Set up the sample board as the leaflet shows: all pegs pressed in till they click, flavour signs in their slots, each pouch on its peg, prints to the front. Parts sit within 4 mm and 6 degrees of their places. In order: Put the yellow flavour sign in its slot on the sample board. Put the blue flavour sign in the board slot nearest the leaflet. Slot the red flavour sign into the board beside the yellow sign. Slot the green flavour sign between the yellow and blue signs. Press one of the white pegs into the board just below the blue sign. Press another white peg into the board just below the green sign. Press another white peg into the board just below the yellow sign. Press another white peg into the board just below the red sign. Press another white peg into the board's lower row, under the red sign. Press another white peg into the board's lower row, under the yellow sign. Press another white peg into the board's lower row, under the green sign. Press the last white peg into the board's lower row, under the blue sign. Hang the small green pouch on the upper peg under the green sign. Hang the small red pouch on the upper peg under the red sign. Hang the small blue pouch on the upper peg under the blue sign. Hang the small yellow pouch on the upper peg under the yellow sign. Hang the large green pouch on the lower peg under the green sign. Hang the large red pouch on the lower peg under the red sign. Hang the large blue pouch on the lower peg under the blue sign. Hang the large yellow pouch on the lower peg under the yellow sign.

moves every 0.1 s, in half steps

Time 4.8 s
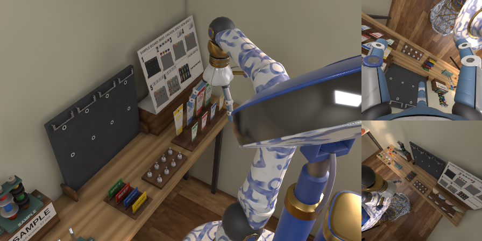C541 R525667461500600500449500414142t500418647i571541647m429541647e556620388

hold
R500494500
R500482500e500482500
R500466500e500464500
R500454500e500454500
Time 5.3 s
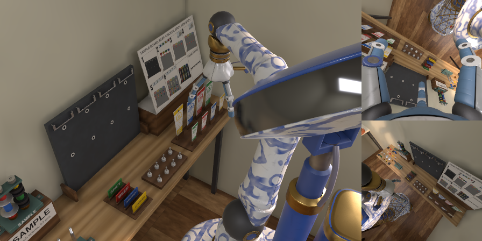C541 R525662461500600500449500414142t500418647i571541647m429541647e556616388

R500444500e497456501
R500448500e497458501
R500458500e500458500
R500460500e500458500
R500460500e500458500
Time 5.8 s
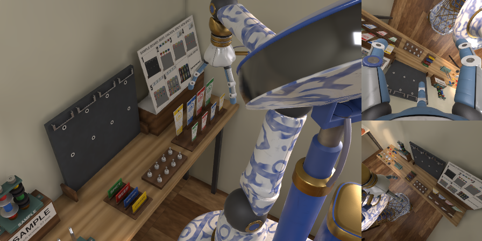C541 R525650461500600500449500414142t500418647i571541647m429541647e556605388

R500466500e503458499
R500480500e503468499
R500494500
hold
hold
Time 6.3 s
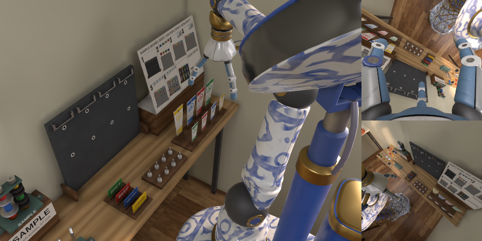C541 R525646461500600500449500414142t500418647i571541647m429541647e556599388

hold
hold
B503497500
B509490500
B518479500
B526470500
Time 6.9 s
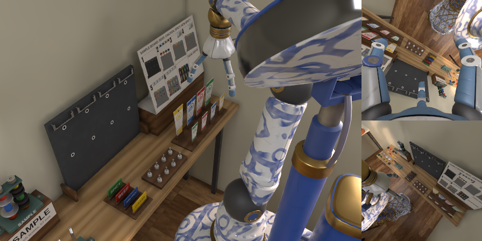C541 R524646466500600500449500414142t500418647i571541647m429541647e555599393

B533462500
B538456500
B541453500
B541453500
B539455500
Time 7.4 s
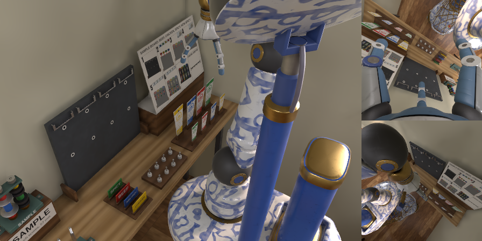C541 R519646496500600500449500414142t500418647i571541647m429541647e549599423

B535459500
B530466500
B522475500
B513486500
hold
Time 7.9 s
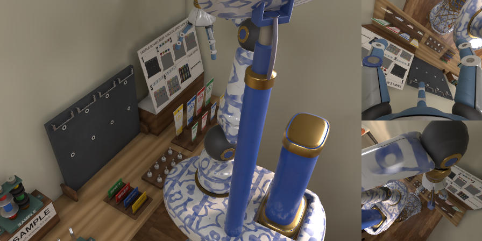C541 R515646517500600500449500414142t500418647i571541647m429541647e545599443

hold
hold
hold
hold
hold
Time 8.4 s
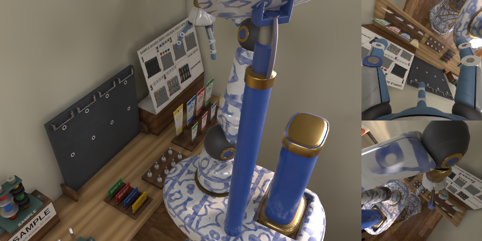C541 R515646517500600500449500414142t500418647i571541647m429541647e545599443

hold
hold
R492506493500504500500t500502501i498499501m502499501
R483514486500510500500t500508503i490494504m510494504
R472524476500518500500t500504500i497498500m503498500
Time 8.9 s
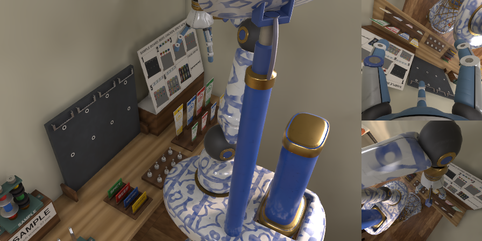C541 R512648515500600500445500416138t500422648i566538649m434538649e545598442

R463532470500522500500t500507502i490494503m510494503
R457540463500526500500t500497498i504502498m496502498
R452544458500530500500t500501499i500500498m500500498
R449546455499532502500
R447548454499532502500t500504499
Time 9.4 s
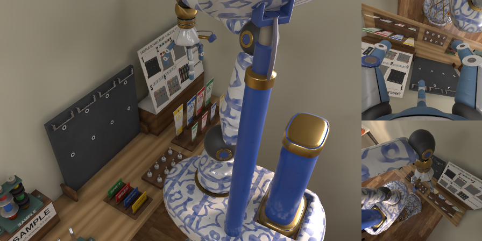C541 R500660504500600500425500434133t500425647i564537647m436537647e546598437

R447546456499532502500t500504499i497499499m503499499
R447546456500532500500t500507501i492495502m508495502
R447546456500532500500t500516502i478488503m522488503
R447548456499532502500t500502500i498499500m502499500
R447548456499532502500t500499499i501501498m499501498
